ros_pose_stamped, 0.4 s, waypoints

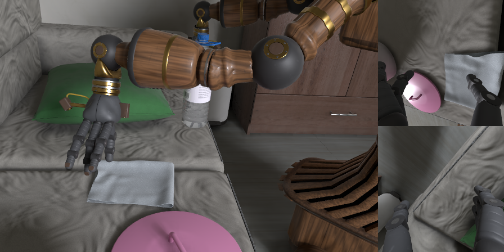R 671 17 100, 0 0 -100, 0 100 0, 126, tips 0 -75 145, 23 74 147, 0 74 147, -23 74 147. L 430 696 101, -20 31 -93, 47 -80 -37, 109, tips 0 63 146, 23 -102 129, 0 -64 147, -23 -102 129. Camera -64 1067 514, 52 -72 -46, -78 -61 9
right_pose: {position: {x: 0.6706, y: 0.0167, z: 0.1000}, orientation: {x: 0.000, y: -1.000, z: 0.000, w: 0.001}}
right_gripper: {position: 0.1261}
right_thumb: {thumb_x: 0.0000, thumb_y: -0.0753, thumb_z: 0.1451}
right_index: {index_x: 0.0230, index_y: 0.0736, index_z: 0.1467}
right_middle: {middle_x: 0.0000, middle_y: 0.0736, middle_z: 0.1467}
right_ring: {ring_x: -0.0230, ring_y: 0.0736, ring_z: 0.1467}
left_pose: {position: {x: 0.4303, y: 0.6958, z: 0.1005}, orientation: {x: -0.947, y: -0.260, z: 0.057, w: 0.178}}
left_gripper: {position: 0.1089}
left_thumb: {thumb_x: 0.0000, thumb_y: 0.0630, thumb_z: 0.1458}
left_index: {index_x: 0.0230, index_y: -0.1023, index_z: 0.1289}
left_middle: {middle_x: 0.0000, middle_y: -0.0636, middle_z: 0.1472}
left_ring: {ring_x: -0.0230, ring_y: -0.1023, ring_z: 0.1290}

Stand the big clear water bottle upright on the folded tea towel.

right_pose: {position: {x: 0.6710, y: 0.0166, z: 0.0999}, orientation: {x: 0.000, y: -1.000, z: 0.000, w: 0.000}}
left_pose: {position: {x: 0.4085, y: 0.6244, z: 0.1258}, orientation: {x: -0.950, y: 0.027, z: 0.063, w: 0.306}}
left_gripper: {position: 0.1261}
left_thumb: {thumb_x: 0.0000, thumb_y: 0.0760, thumb_z: 0.1447}
left_index: {index_x: 0.0230, index_y: -0.1021, index_z: 0.1292}
left_middle: {middle_x: 0.0000, middle_y: -0.0731, middle_z: 0.1464}
left_ring: {ring_x: -0.0230, ring_y: -0.1022, ring_z: 0.1294}
